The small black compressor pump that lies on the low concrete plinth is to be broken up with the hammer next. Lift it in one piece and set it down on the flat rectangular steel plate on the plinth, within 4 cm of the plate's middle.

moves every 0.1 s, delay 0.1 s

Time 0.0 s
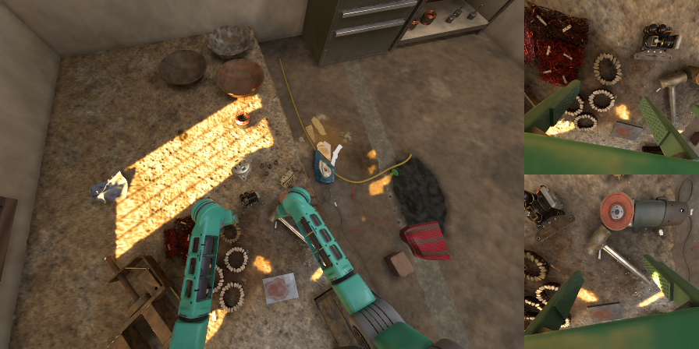C569 R532724287501600500597499524104e571635204 L459707272500600498597500526104e458633177

hold
B500500497
B500501489
B501502478
B501502466
B501503455
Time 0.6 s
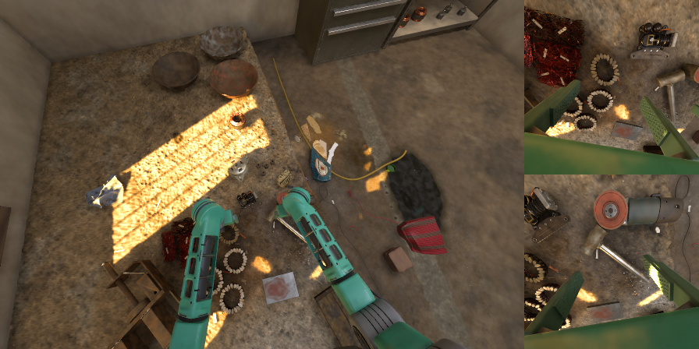C569 R532724287501600500597499524104e571635205 L459707272500600498597500526104e459633176

B502504446
B502504439
B502505433
B503505426
B503505423
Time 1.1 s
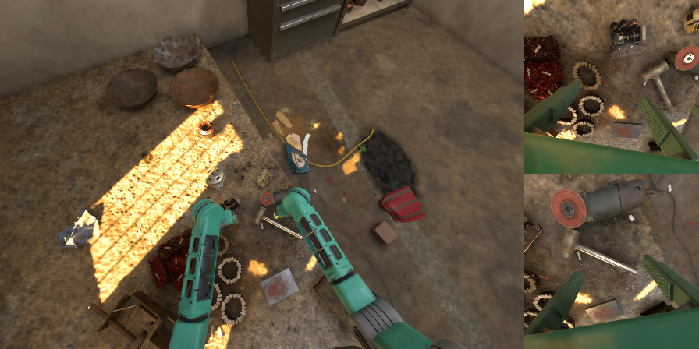C569 R532724287500600500597500524104e571635205 L459707272500600498597501526104e459633175

B503505421
B502506422
B502506422
B502505426
B503505431
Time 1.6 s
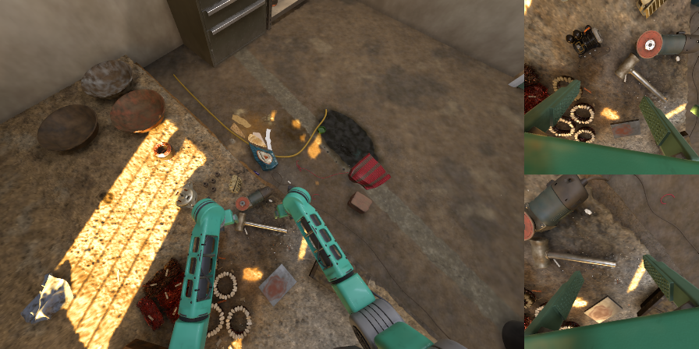C569 R532724287500600500597500524104e571635205 L459707272500600498597501526104e459633176

B503504437
B502504445
B501503453
B501503464
B501502475
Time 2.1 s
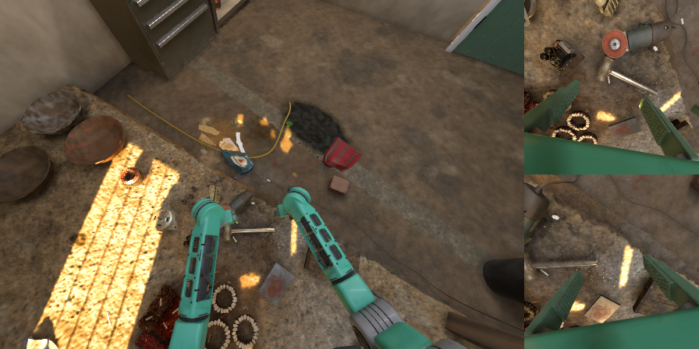C569 R532724287500600500597500524104e571635204 L459707272500600498597501526104e459633176

B500501486
hold
hold
hold
hold
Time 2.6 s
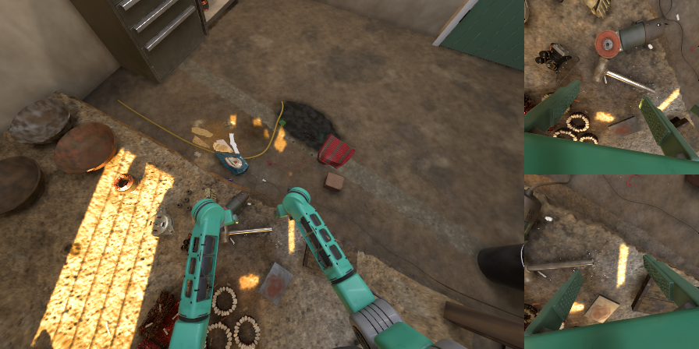C569 R532724287501600500597499524104e571635204 L459707272500600498597500526104e458633177

hold
L493503498500503500479
L485507495500507500500
L472513489500510500500
L460518486500513500500
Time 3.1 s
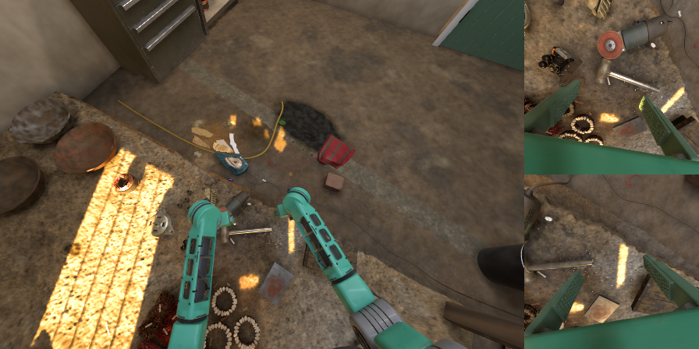C569 R532724287501600500597499524104e571635204 L455709271500600498598500520101e458634176

L453522484500515500500
L451523485500515501500
L453524485500515501500
L454526485500515501500
L455528484500515500500
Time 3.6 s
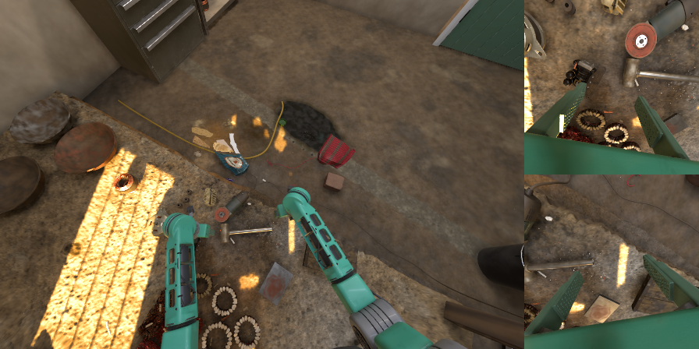C569 R532724287500600500597499524104e571635204 L434719264500600498600500496083e458634173

L455531484501515501500
L457535485501512501500
L462539486500509501500
L471537489500505501500
L480534493
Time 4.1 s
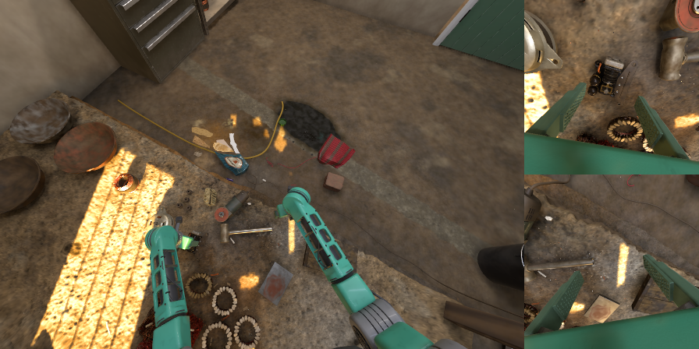C569 R532724287500600500597499524104e571635204 L412738255500600498596500473083e454635178

L490525496
L496516498
L500508500
hold
hold
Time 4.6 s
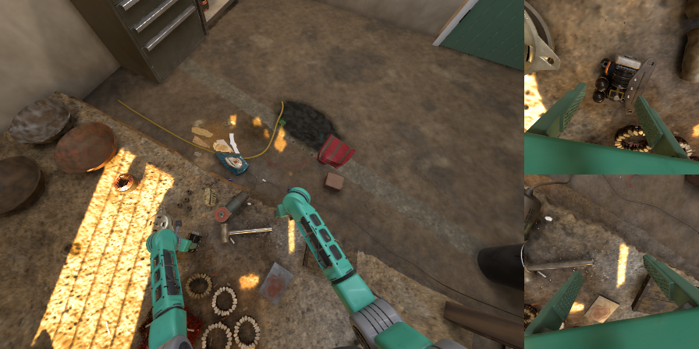C569 R532724287501600500597499524104e571635204 L408748253499600499596500472083e450634184

hold
L499504501
L498508501
L499512502
L499514502500501499500
L500516501
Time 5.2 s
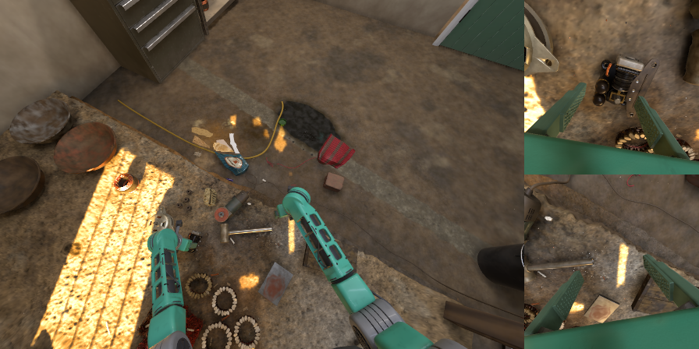C569 R532724287501600500597499524104e571635204 L407751254499600498596501472083e449634186

L499516500
L500516499
L500514500
L500510500
L500506501
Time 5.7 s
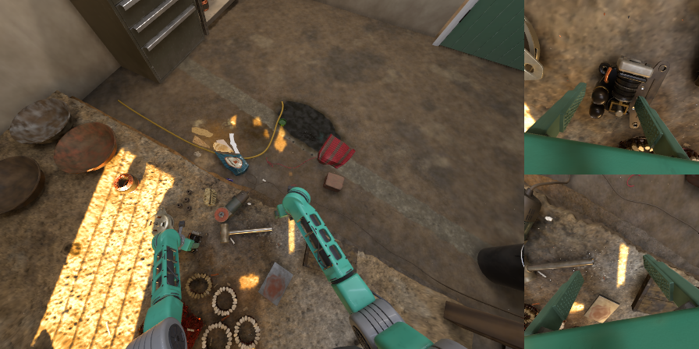C569 R532724287501600500597499524104e571635204 L407759254500600498596500471083e444631194

hold
hold
L500500500
L500500500500500500460
L500500500500500500460
L500500500500500500460
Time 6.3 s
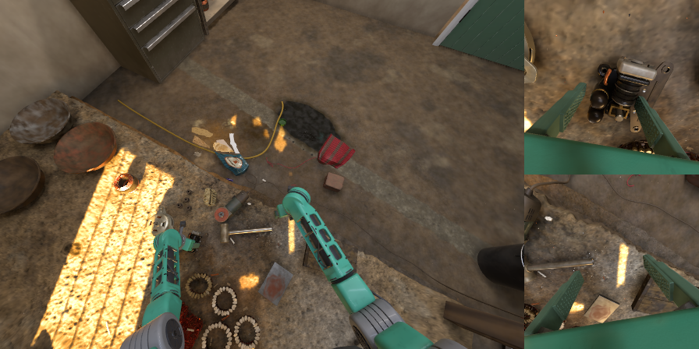C569 R532724287501600500597499524104e571635204 L407760254500600498596500471083e443631196

hold
L500500500
L500500500500500500460
L500500500500500500460
L499500501501500501460
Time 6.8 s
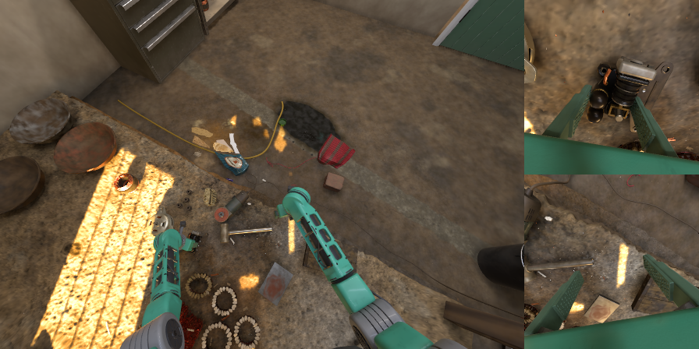C569 R532724287501600500597499524104e571635204 L407761254500600498596500471064e443631196

L499500501501500501460
L499500500500500500460
hold
hold
hold
hold
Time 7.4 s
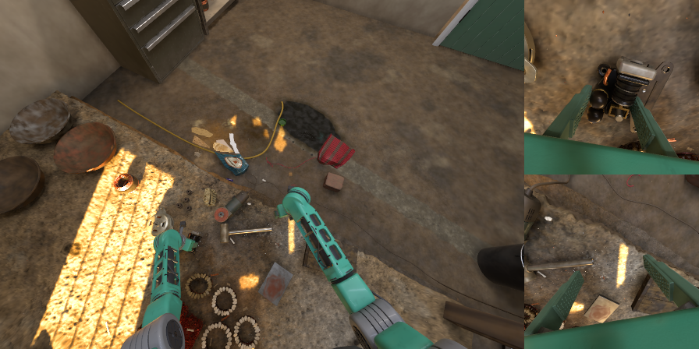C569 R532724287501600500597499524104e571635204 L407761254500600499596500471064e443631195

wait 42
L499498500
L500495500
L500490500
L499484502
L497478504
L497475504
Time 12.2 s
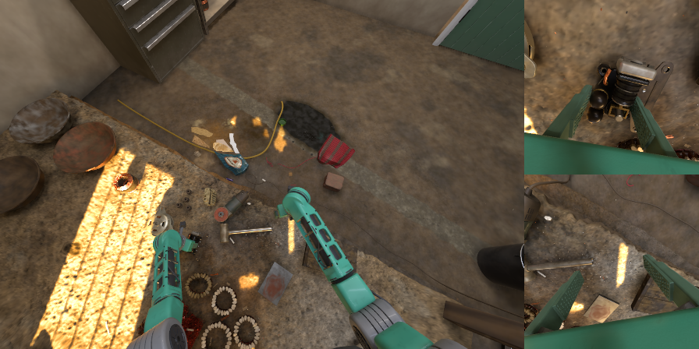C569 R532723287501600500597499524104e571635204 L408758253500600498596500471064e445632192

L500472502
L503471500
L506474498
L505479498
L503484499
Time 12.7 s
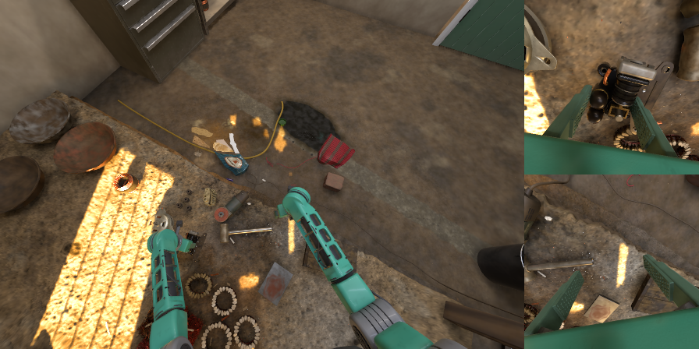C569 R532724287501600500597499524104e571635204 L409746253499600498596500471064e451634182

L501488501
hold
L499495501
hold
hold
hold
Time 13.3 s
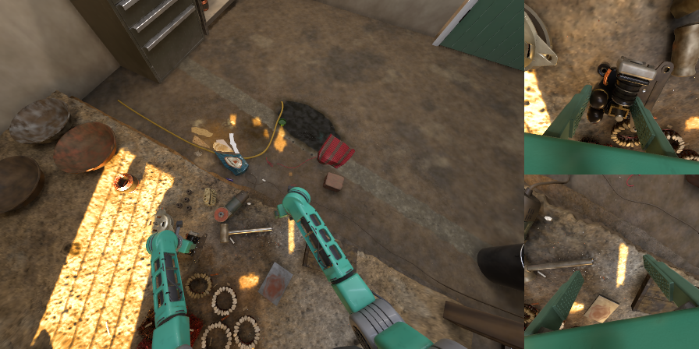C569 R532724287501600500597499524104e571635204 L411743252499600499596500471064e453635179

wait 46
L502496500
L506496498500501500500
L514496495500502500500
L522495492500502500500
L532496486500502499500
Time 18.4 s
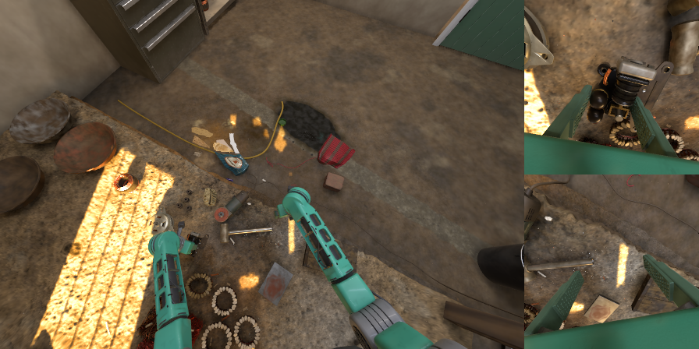C569 R532724287501600500597499524104e571635204 L414743251499600499595501470064e455635177

L538497483500503499500
L544497480500503499500
L546497479500503499500
L549496479500503499500
L550496479500503499500
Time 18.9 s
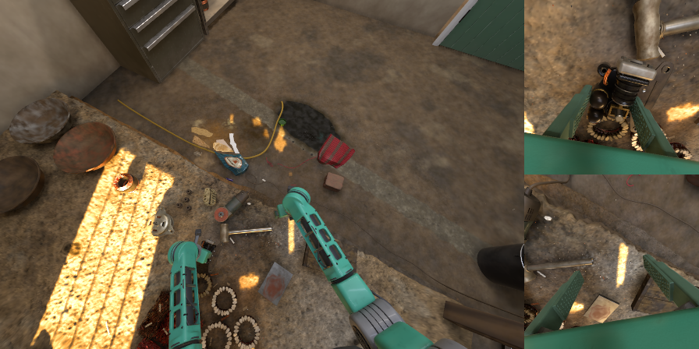C569 R532724287501600500597499524104e571635204 L434743242499600499594501465064e461634162

L550496480500503499500
L550497479500503499500
L550497478500503499500
L551497478
L551496478500503499500
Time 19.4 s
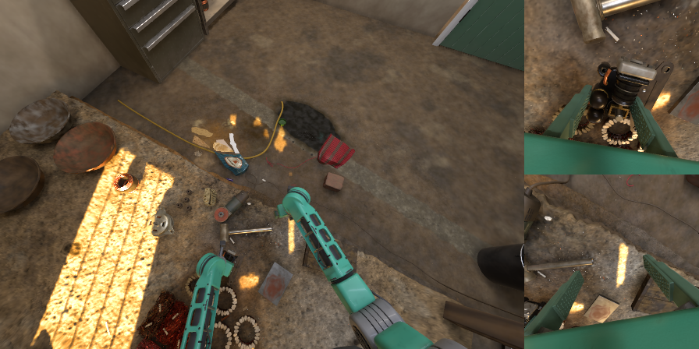C569 R532724287501600500597499524104e571635204 L460743231498600499592501461064e457632148

L551496479500503499500
L552496478500503499500
L553497477499503499500
L552497479499503498500
L551497481499502498500
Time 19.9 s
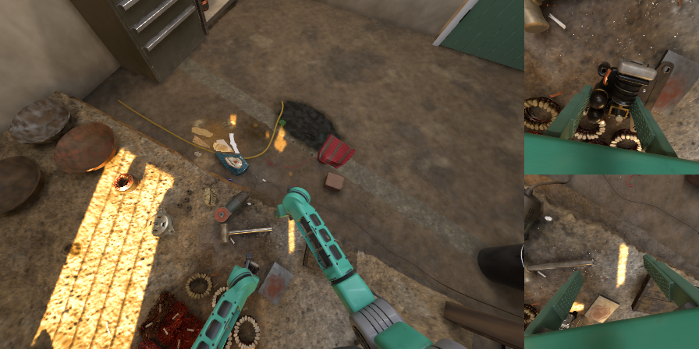C569 R532724287501600500597499524104e571635204 L487743220498600499590502456064e445631149

L548499483500502499500
L544501484500503499500
L536505487
L528508489499502499500
L520512493
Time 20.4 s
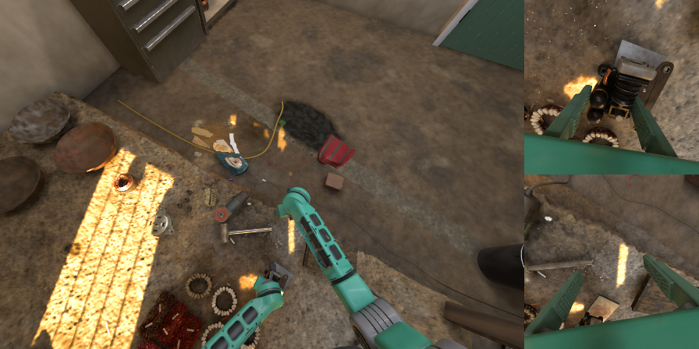C569 R532724287501600500597499524104e571635204 L510745211498600500588501452064e445633161

L514515496
L509516498
L504514499
L502509500
L500506500
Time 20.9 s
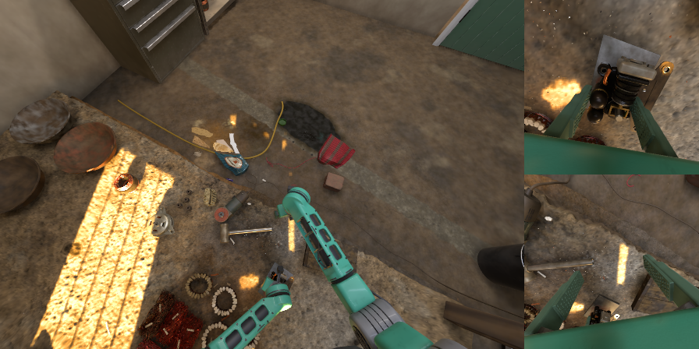C569 R532724287501600500597499524104e571635204 L517754209498600499587501451064e452635167

L500504501
L501502501
hold
L500499500
hold
hold
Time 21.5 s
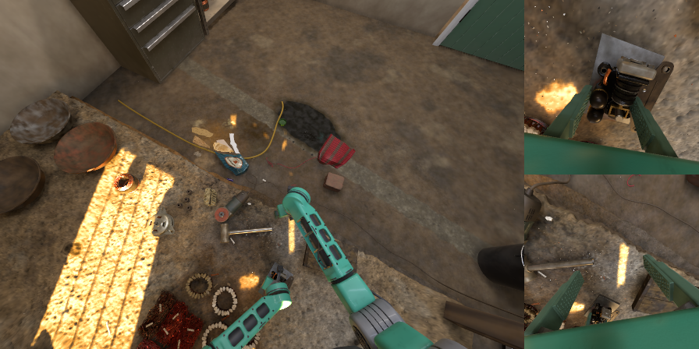C569 R532724287501600500597499524104e571635204 L517758209499600499587500451064e454635168

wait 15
L500499500500500500515
hold
hold
hold
hold
hold
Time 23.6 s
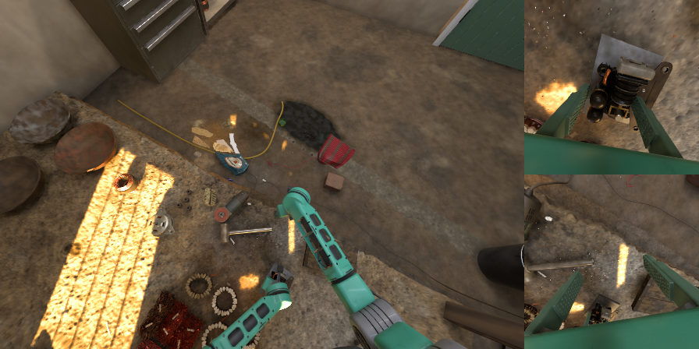C569 R532724287501600500597499524104e571635204 L517757209499600499587500451072e454635168

hold
L500496500
L500490500500500500525
L499481500
L498472501
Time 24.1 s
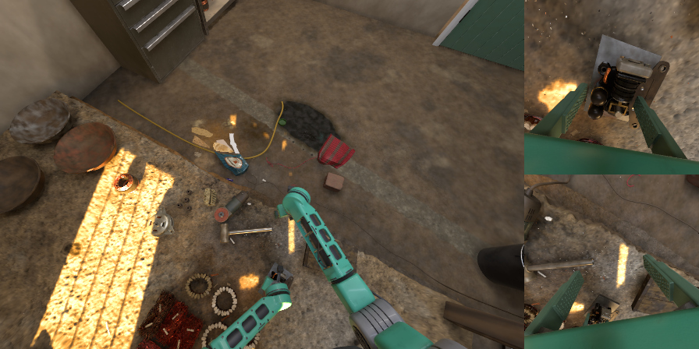C569 R532724287501600500597499524104e571635204 L517755209499600499587500451079e453635168

L498462500
L500456500
L500455500
L500460500
L500470500e490499494
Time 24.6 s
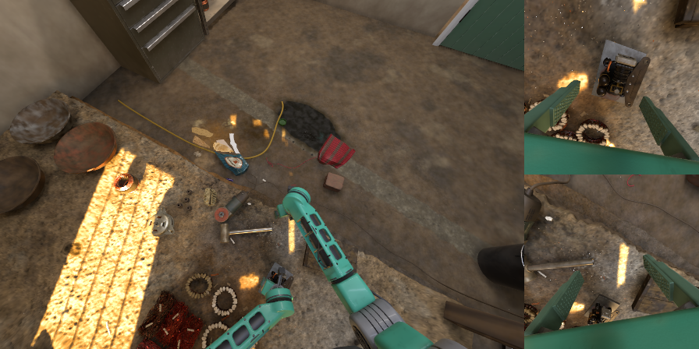C569 R532724287500600500597499524104e571635204 L516734209499600499587500451104e444632162

L500482500e494500496
L500492500e497501498
hold
L500500500
hold
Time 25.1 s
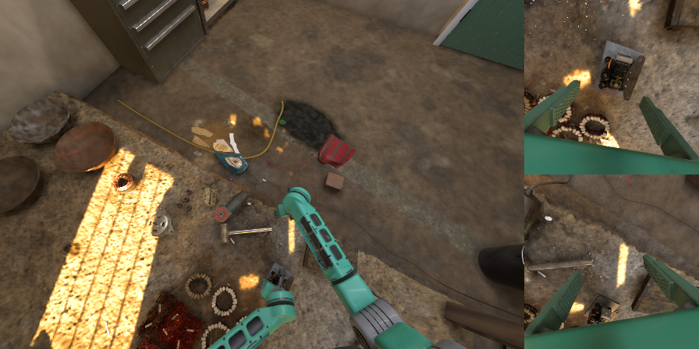C569 R532723287501600500597499524104e571635204 L516727209499600499587500451104e441631160

hold
hold
hold
hold
hold
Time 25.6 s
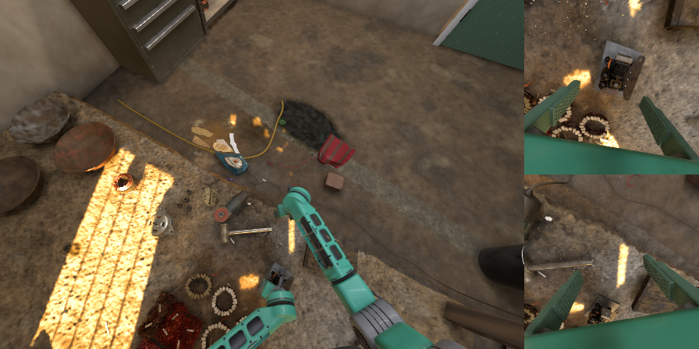C569 R532723287501600500597499524104e571635204 L516727209499600499587500451104e441631160

done
